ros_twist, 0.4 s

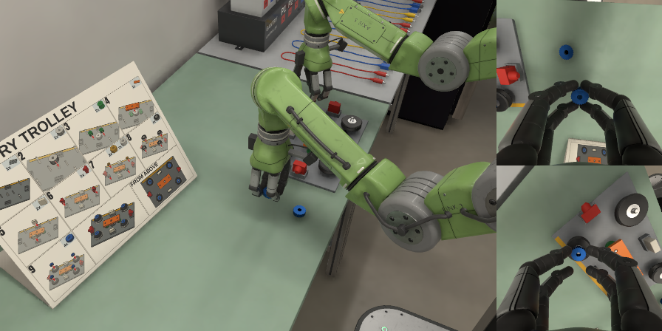R 524 -285 84, -1 0 -100, -81 59 0, 20, tips 18 -18 146, 18 18 147, -18 18 147, -18 -18 146. L 482 67 74, 0 1 -100, -1 100 1, 2, tips 19 9 146, 18 -9 146, -18 -8 147, -18 9 146. Base. Camera 235 685 785, 31 -65 -69, -90 -44 0

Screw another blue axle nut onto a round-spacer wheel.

right_twist: {linear: {x: 0.000, y: -0.001, z: 0.000}, angular: {x: 0.00, y: 0.00, z: 0.00}}
right_gripper: {position: 0.020}
right_thumb: {thumb_x: 0.000, thumb_y: 0.000, thumb_z: 0.000}
right_index: {index_x: 0.000, index_y: 0.000, index_z: 0.000}
right_middle: {middle_x: 0.000, middle_y: 0.000, middle_z: 0.000}
right_ring: {ring_x: 0.000, ring_y: 0.000, ring_z: 0.000}
left_twist: {linear: {x: -0.112, y: -0.265, z: 0.000}, angular: {x: 0.00, y: 0.00, z: 0.00}}
left_gripper: {position: 0.000}
left_thumb: {thumb_x: 0.001, thumb_y: -0.003, thumb_z: 0.000}
left_index: {index_x: 0.000, index_y: 0.002, index_z: -0.003}
left_middle: {middle_x: 0.000, middle_y: 0.003, middle_z: -0.001}
left_ring: {ring_x: 0.000, ring_y: 0.000, ring_z: 0.000}
cmd_vel: {linear: {x: 0.000, y: 0.000}, angular: {z: 0.000}}
